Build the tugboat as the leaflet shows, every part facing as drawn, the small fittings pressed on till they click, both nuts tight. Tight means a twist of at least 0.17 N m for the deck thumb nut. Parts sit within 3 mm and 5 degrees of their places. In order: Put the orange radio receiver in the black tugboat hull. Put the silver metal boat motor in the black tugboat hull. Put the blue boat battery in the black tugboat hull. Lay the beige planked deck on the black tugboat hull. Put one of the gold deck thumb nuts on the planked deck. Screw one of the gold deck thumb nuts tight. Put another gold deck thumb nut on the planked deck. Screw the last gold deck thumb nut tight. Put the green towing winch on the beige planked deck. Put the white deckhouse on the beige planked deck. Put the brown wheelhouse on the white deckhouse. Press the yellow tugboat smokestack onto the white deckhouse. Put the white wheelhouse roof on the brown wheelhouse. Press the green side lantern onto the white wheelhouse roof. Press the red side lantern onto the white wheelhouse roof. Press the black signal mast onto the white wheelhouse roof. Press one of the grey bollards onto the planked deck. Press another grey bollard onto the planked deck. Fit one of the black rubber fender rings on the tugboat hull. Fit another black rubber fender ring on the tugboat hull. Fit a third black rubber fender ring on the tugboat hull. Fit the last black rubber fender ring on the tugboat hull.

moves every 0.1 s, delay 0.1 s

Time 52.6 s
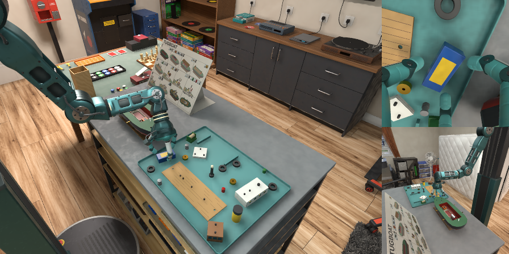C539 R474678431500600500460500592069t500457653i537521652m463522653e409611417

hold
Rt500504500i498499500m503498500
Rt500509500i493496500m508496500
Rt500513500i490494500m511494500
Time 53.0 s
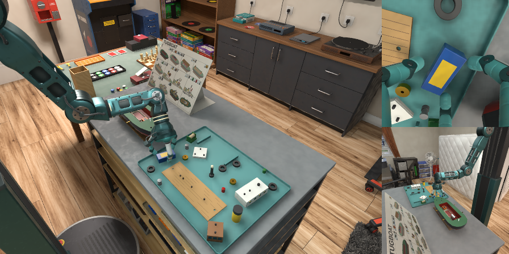C539 R474679431500600500460500592067t500459653i537521652m464521653e409611417

Rt500512500i490494500m511494500
Rt500506500i495497500m505497500
Rt500501499i496497500m500500499
Rt500504499i498499500m503498499
Rt500509497i493496497m509495497
Rt500514496i488493495m515491495
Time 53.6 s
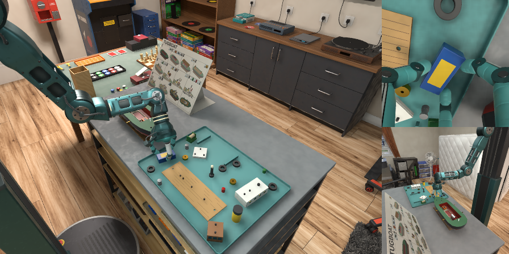C539 R474679431500600500460500592048t500468653i528516653m472516653e408611417

Rt500516494i484491493m517490493
hold
R500498500i488493496m514492495
R500492500i490493496m513492495
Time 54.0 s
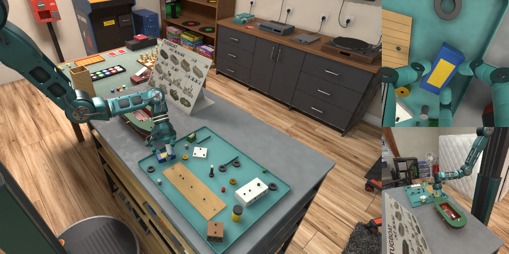C539 R474679431500600500460500592041t500469653i524514651m476514652e408611417

R500483500500498500500m512492495
R500468500500490500500i490493496m512492495
R499454502500480500500i488493495m514492494
R494447508500471500500
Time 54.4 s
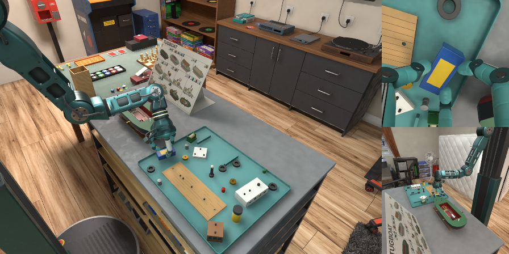C539 R474672431500600500455500589041t500469653i524514651m476514652e407611416

R488449517499466500500
R479465533499465500500
R471483546500466500500
R466495553500468501500
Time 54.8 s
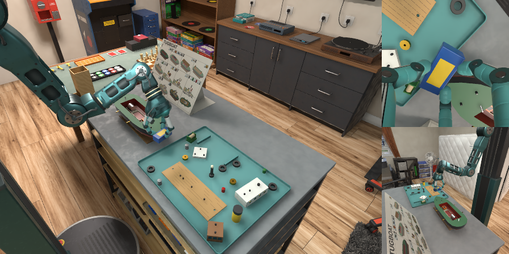C539 R469652438500600500420501560040t500468653i524514651m477513652e401613415

R466499554500470501500
R466500554501470500500
R465500554501470500500
R465500554501470501500
